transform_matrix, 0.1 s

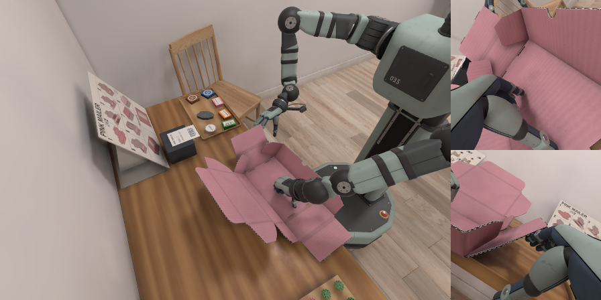R 505 -205 854, 46 40 -79, 87 -2 49, 81, tips 13 -10 103, 17 88 105, 4 90 105, -10 90 103. L 584 36 811, 1 -1 -100, -10 100 -1, 59, tips 12 10 103, 10 -86 105, 5 -37 61, -8 -34 54. Base. Camera 907 317 1528, -25 -60 -76, -89 45 -6
right matrix: -0.181 0.870 0.459 0.505 0.914 -0.023 0.404 -0.205 0.362 0.492 -0.791 0.854; gripper: 0.081; thumb: 0.013 -0.010 0.103; index: 0.017 0.088 0.105; middle: 0.004 0.090 0.105; ring: -0.010 0.090 0.103
left matrix: -0.995 -0.095 0.012 0.584 -0.095 0.995 -0.006 0.036 -0.012 -0.007 -1.000 0.811; gripper: 0.059; thumb: 0.012 0.010 0.103; index: 0.010 -0.086 0.105; middle: 0.005 -0.037 0.061; ring: -0.008 -0.034 0.054
base: 0.000 0.000 0.000

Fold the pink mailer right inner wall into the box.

right matrix: -0.102 0.862 0.497 0.503 0.924 -0.102 0.368 -0.166 0.368 0.497 -0.786 0.865; index: 0.017 0.090 0.104
left matrix: -0.996 -0.092 -0.003 0.580 -0.092 0.996 0.000 0.039 0.003 0.000 -1.000 0.796; gripper: 0.055; thumb: 0.012 0.007 0.105; index: 0.012 -0.086 0.105; middle: 0.005 -0.037 0.060; ring: -0.008 -0.034 0.053
